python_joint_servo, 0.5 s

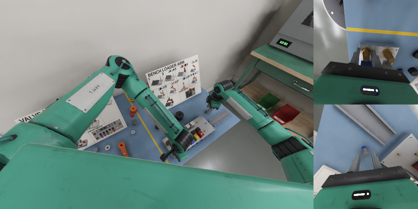R joints 43 38 -51 86 55 -92 128, 619 -289 54, 0 0 -100, -100 6 0, 36. L joints 83 -4 -125 113 68 -62 -112, 299 -71 43, 0 0 -100, 83 56 0, 34. Torso joints 753. Base. Camera 129 8 715, 58 8 -81, 14 -99 0
right.servo_j([0.752, 0.664, -0.895, 1.496, 0.952, -1.603, 2.237])
right.gripper.move(0.036)
left.servo_j([1.442, -0.064, -2.177, 1.971, 1.183, -1.089, -1.952])
left.gripper.move(0.034)
torso.move(0.753)
base.move(0.000, 0.000, 0.000)

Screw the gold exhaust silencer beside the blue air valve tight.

right.servo_j([0.751, 0.665, -0.894, 1.496, 0.952, -1.603, 2.236])
left.servo_j([1.387, -0.031, -2.132, 1.969, 1.153, -1.156, -1.579])
left.gripper.move(0.019)
